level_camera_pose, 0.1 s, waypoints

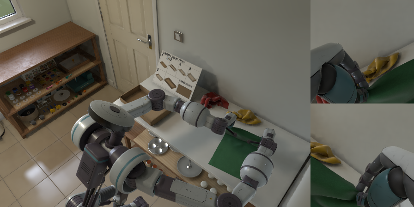R 631 1366 987, 18 94 28, 52 -33 79, 0, tips 22 52 150, 30 71 153, 6 70 152. L 432 1354 1115, 19 94 28, -52 34 -78, 0, tips 22 -52 151, 30 -69 153, 6 -68 153. Base. Camera 2293, -4 71 71, 100 6 0
R658842497518594528552467579000t500500500i500500500m500500500 L608838529519594528448534422000t500500500i500500500m500500500 B500500500

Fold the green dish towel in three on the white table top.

R655844492517595526552469580001t500505498i500495498 L604841523518595525445531422000t501492497i500508497m500501500 B500499500
